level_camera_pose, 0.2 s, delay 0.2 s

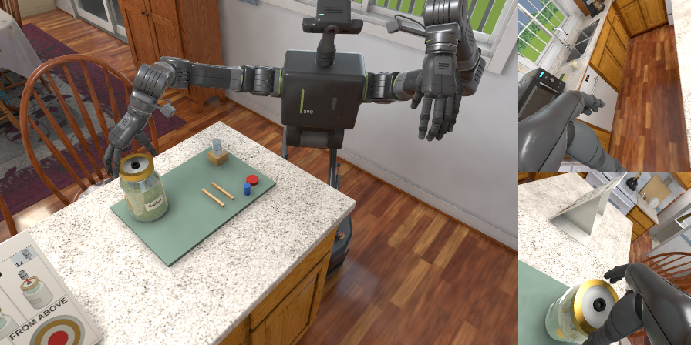R -335 633 721, 0 100 1, -74 0 -67, 96, tips 15 -12 123, 24 106 124, 7 106 126, -10 40 65, -22 39 58. L 357 455 664, 0 100 0, 12 0 99, 96, tips 15 12 123, 21 -106 124, 4 -106 125, -13 -107 122, -28 -104 102. Base. Camera 832, 0 68 73, 100 0 0
R416658430500600501426500433096t500500500i500500500m500500500r500500500l500500500 L589614416500600500512500599096t500500500i500500500m500500500r500500500l500500500 B500500500

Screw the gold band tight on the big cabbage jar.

R416661430500600500471500404083t500512501i500490502m500488500r500500501l500500501
